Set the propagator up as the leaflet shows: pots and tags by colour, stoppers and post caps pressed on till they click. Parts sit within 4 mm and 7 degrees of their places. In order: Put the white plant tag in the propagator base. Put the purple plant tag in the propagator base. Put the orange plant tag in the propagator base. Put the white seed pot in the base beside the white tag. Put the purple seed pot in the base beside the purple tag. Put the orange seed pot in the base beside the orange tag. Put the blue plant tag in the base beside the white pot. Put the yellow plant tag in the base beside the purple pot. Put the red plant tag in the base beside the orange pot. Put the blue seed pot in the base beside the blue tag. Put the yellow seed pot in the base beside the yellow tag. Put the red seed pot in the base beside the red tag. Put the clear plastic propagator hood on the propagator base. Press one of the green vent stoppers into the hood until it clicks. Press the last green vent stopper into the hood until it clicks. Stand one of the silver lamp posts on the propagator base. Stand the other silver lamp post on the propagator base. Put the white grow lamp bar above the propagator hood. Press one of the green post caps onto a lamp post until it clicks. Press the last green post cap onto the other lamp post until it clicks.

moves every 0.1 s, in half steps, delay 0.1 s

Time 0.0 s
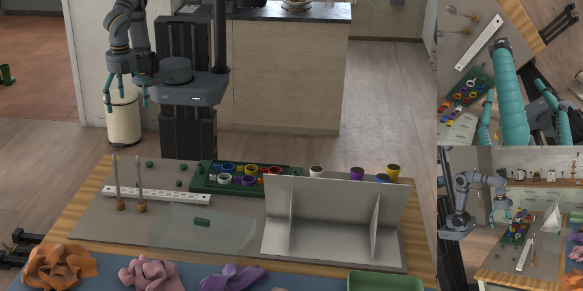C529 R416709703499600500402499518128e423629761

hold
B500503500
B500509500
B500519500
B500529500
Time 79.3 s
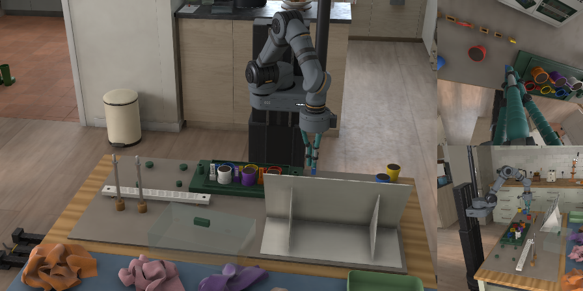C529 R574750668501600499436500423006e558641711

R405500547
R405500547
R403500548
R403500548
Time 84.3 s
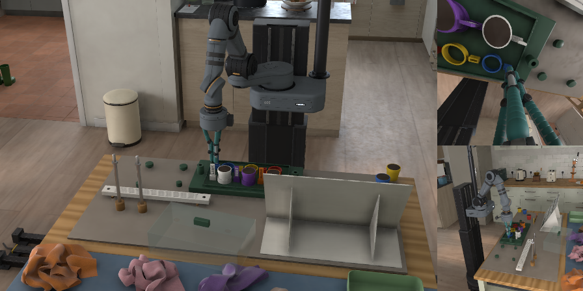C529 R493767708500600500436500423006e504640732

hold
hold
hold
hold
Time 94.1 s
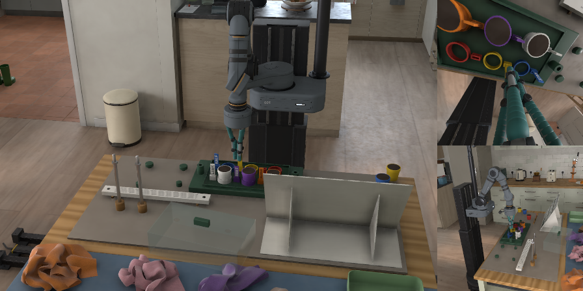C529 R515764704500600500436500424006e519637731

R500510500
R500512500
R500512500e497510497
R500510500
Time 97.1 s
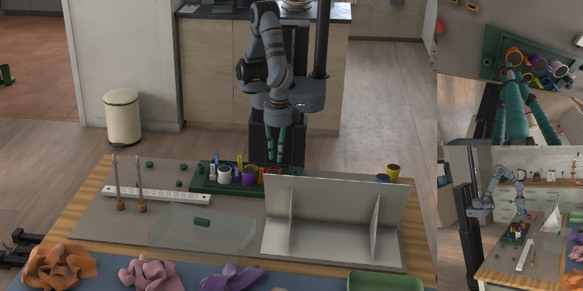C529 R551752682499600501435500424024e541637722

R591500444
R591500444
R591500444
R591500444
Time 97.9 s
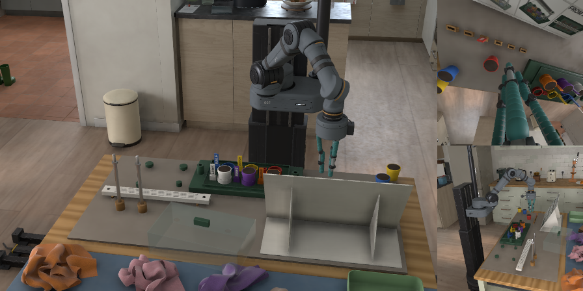C529 R591752657499600501435500424024e569649702

R577512452
R554524465
R530532480
R511528491
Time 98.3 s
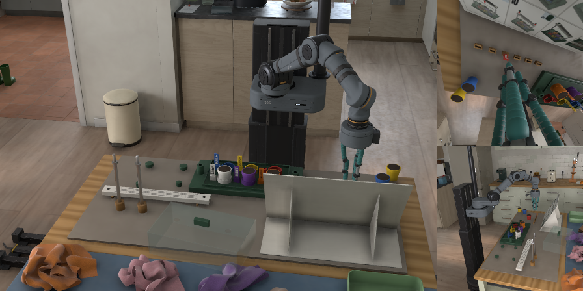C529 R608755647499600501435500424024e582659694

R501522497
R498514501
R500508500
hold
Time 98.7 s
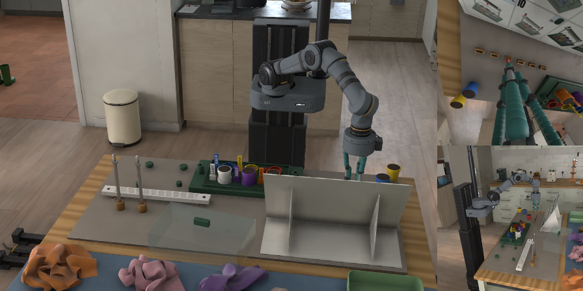C529 R609760646500600500435500424024e583662693

hold
hold
R496504495
R495510494
R496526495
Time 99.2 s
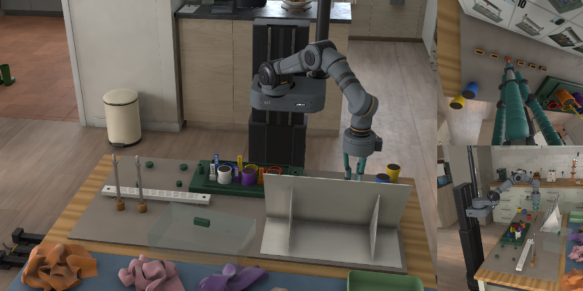C529 R609761646500600500435500424024e583663693

R499540498
R500542500
R500536500
R500526500
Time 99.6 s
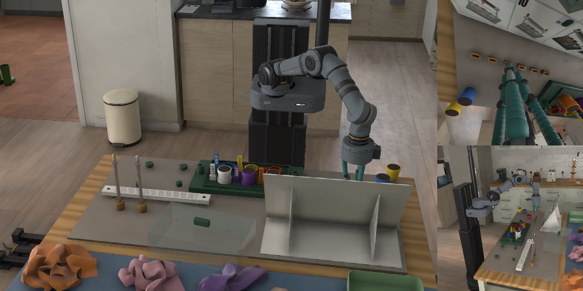C529 R608768645500600500435500424024e584667691

R500518500
R500512500
R500506500
R500502500
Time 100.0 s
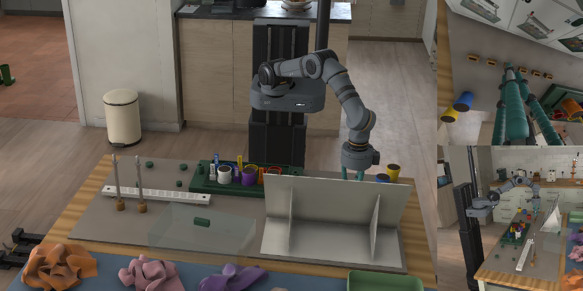C529 R608773645500600500435500424024e584669690

hold
R500500500500500500482
hold
hold
hold
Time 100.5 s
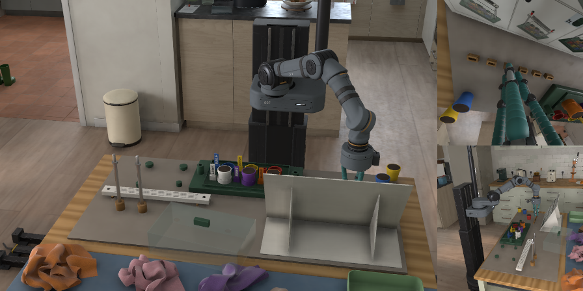C529 R608773645500600500435500424020e584669689

hold
hold
hold
hold
R501486502
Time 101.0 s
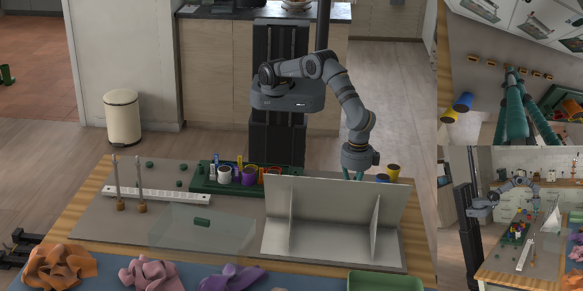C529 R608773645500600500435500424006e584669690

R499468503
R494450507
R484440514
R465444525
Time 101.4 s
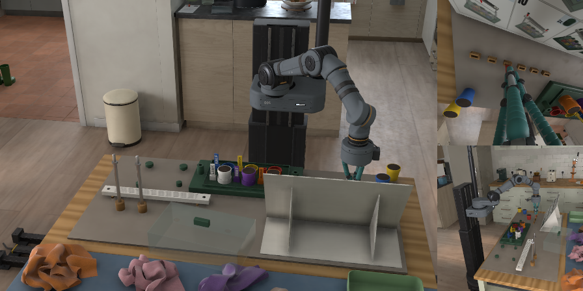C529 R608767645500600500435500424006e583665691

R447454537
R433468550e439454541
R425480558e435456545
R421488562
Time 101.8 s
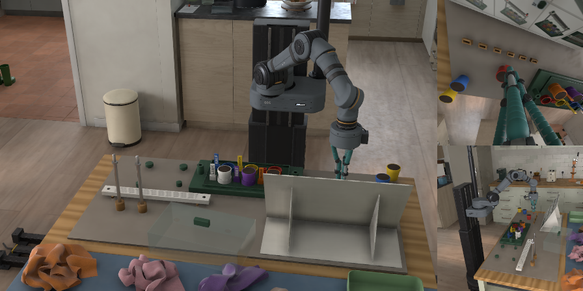C529 R597756653500600499435499424006e573654699

R421494562
R420500560
R420500560
R420500560
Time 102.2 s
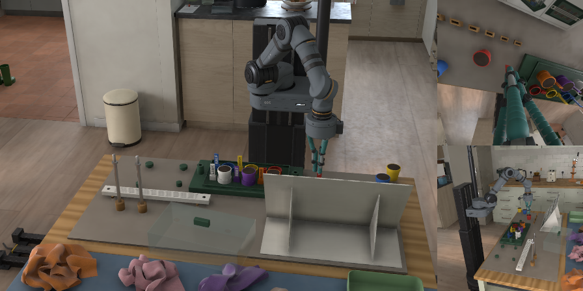C529 R580755667500600499436499424006e559644709

R421500562
R421500562
R421500562
R420502560
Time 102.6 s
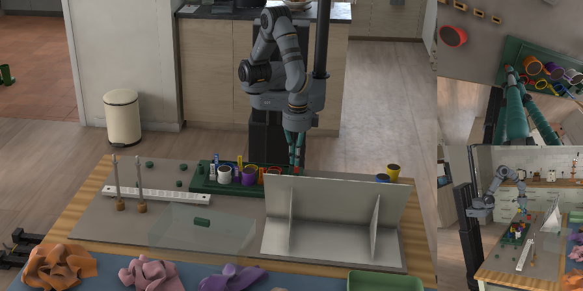C529 R562755680500600499436500423006e547638719

R422504560
R425506558
R432508553
R450514540
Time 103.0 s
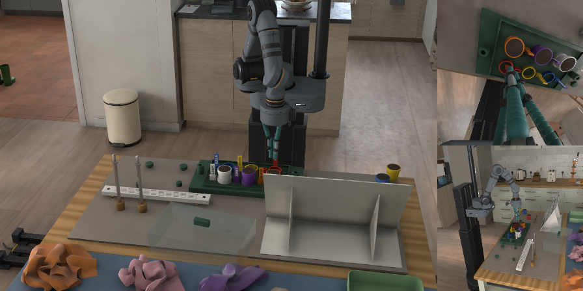C529 R545756694500600500436500424006e536635729

R468518526
R483520512
R495518502
R500512500
